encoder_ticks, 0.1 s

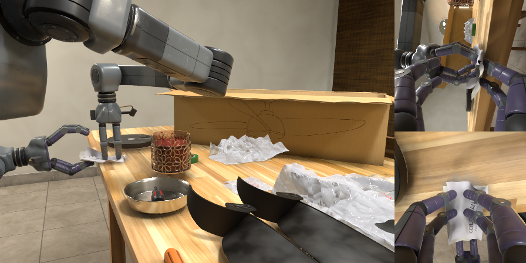R joints 68 29 -81 99 -111 91 29, 501 23 19, 3 -2 -100, -78 -63 -1, 12, tips 22 -15 176, 22 16 176, -22 15 176, -22 -16 176. L joints -40 47 -23 125 7 27 9, 442 78 52, 67 -74 9, 7 -6 -100, 80, tips 22 50 176, 22 -49 176, -22 -49 176, -22 50 176. Torso joints 542. Camera -379 -660 296, 91 38 -18, 39 -92 0
2817,2382,1123,3174,780,3082,2381,12,22,-15,176,22,16,176,-22,15,176,-22,-16,176,1591,2584,1785,3470,2123,2357,2149,80,22,50,176,22,-49,176,-22,-49,176,-22,50,176,542

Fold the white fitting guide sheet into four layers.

2816,2381,1121,3173,778,3081,2381,12,22,-15,176,22,15,176,-22,16,176,-22,-17,176,1587,2585,1792,3485,2124,2351,2152,80,22,50,176,22,-50,176,-22,-50,176,-22,49,176,542
